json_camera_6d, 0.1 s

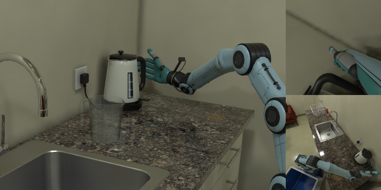R -25 -141 2082, -98 -18 -10, -5 -27 96, 0, tips 76 114 95, 28 95 125, 6 100 133, -16 93 126, -38 82 109. Camera 593, 5 -96 -27
{"arm": {"position": [-0.025, -0.141, 2.082], "rotation": [0.202, -0.944, -0.260, -0.052, -0.275, 0.960], "gripper": 0.000, "thumb": [0.076, 0.114, 0.095], "index": [0.028, 0.095, 0.125], "middle": [0.006, 0.100, 0.133], "ring": [-0.016, 0.093, 0.126], "little": [-0.038, 0.082, 0.109]}}

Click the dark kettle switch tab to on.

{"arm": {"position": [0.017, -0.130, 2.083], "rotation": [0.151, -0.931, -0.331, -0.069, -0.344, 0.937], "gripper": 0.000, "thumb": [0.076, 0.114, 0.095], "index": [0.028, 0.096, 0.125], "middle": [0.006, 0.100, 0.133], "ring": [-0.016, 0.093, 0.126], "little": [-0.038, 0.082, 0.109]}}
